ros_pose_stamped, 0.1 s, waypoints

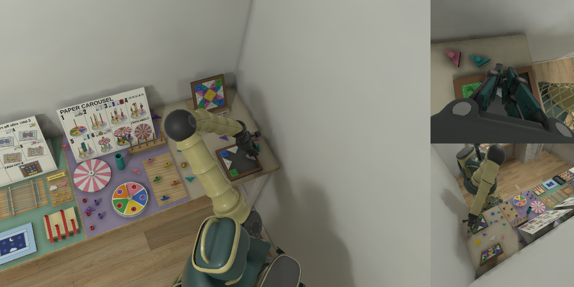R 207 -663 862, -45 -23 -87, -46 89 0, 10. Base. Camera 63 311 2452, 18 -49 -85, -87 -49 10
pose: {position: {x: 0.2074, y: -0.6631, z: 0.8620}, orientation: {x: 0.227, y: -0.939, z: 0.059, w: 0.251}}
gripper: {position: 0.0104}
base: {forward: 0.0000, left: 0.0000, turn_left: 0.000}

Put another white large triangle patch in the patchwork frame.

pose: {position: {x: 0.2073, y: -0.6630, z: 0.8566}, orientation: {x: 0.227, y: -0.939, z: 0.060, w: 0.251}}
gripper: {position: 0.0002}
base: {forward: 0.0006, left: 0.0000, turn_left: 0.001}
